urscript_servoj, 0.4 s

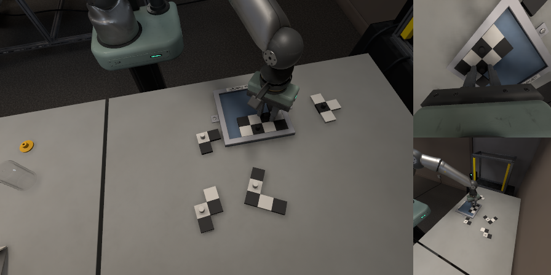R joints -53 47 -17 80 15 55 74, 496 410 880, 0 0 -100, -66 -75 0, 26. Torso joints 494. Camera 857 225 1447, -49 2 -87, 17 98 -8
servoj([-0.9204, 0.8174, -0.3002, 1.3956, 0.2626, 0.9662, 1.2830])
rq_move(196)
set_torso([0.494])

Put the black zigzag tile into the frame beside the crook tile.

servoj([-0.8932, 0.7839, -0.3228, 1.3576, 0.2545, 1.0446, 1.3022])
rq_move(177)
